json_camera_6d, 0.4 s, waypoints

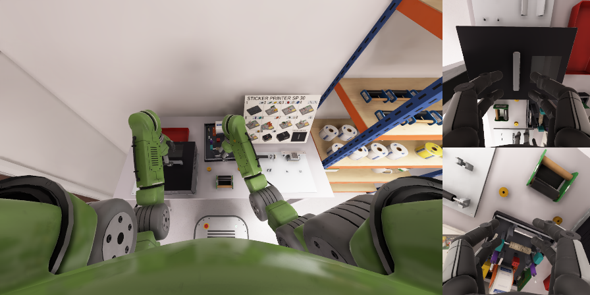R 49 36 800, 0 49 87, -87 42 -24, 56, tips 19 -36 147, 18 36 147, -18 35 146, -18 -35 147. L -253 45 708, 0 50 87, 0 -87 50, 46, tips 18 31 147, 18 -31 146, -18 -31 147, -18 31 146. Base. Head 0 60. Camera 824, 0 -50 -87
{"right": {"position": [0.049, 0.036, 0.800], "rotation": [0.485, 0.761, -0.432, -0.875, 0.421, -0.240], "gripper": 0.056, "thumb": [0.019, -0.036, 0.147], "index": [0.018, 0.036, 0.147], "middle": [-0.018, 0.035, 0.146], "ring": [-0.018, -0.035, 0.147]}, "left": {"position": [-0.253, 0.045, 0.708], "rotation": [-1.000, 0.001, 0.000, -0.001, -0.867, 0.498], "gripper": 0.046, "thumb": [0.018, 0.031, 0.147], "index": [0.018, -0.031, 0.146], "middle": [-0.018, -0.031, 0.147], "ring": [-0.018, 0.031, 0.146]}, "base": [0.000, 0.000, 0.000], "head": [0.002, 1.048]}

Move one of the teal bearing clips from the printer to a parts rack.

{"right": {"position": [0.062, -0.013, 0.829], "rotation": [0.062, 0.868, -0.493, -0.998, 0.056, -0.027], "gripper": 0.056, "thumb": [0.019, -0.037, 0.146], "index": [0.018, 0.036, 0.147], "middle": [-0.018, 0.036, 0.146], "ring": [-0.018, -0.035, 0.147]}, "left": {"position": [-0.253, 0.045, 0.708], "rotation": [-1.000, 0.001, -0.001, -0.001, -0.867, 0.498], "gripper": 0.047, "thumb": [0.018, 0.031, 0.147], "index": [0.018, -0.032, 0.146], "middle": [-0.018, -0.032, 0.146], "ring": [-0.018, 0.031, 0.146]}, "base": [0.000, 0.000, 0.000], "head": [0.001, 1.048]}
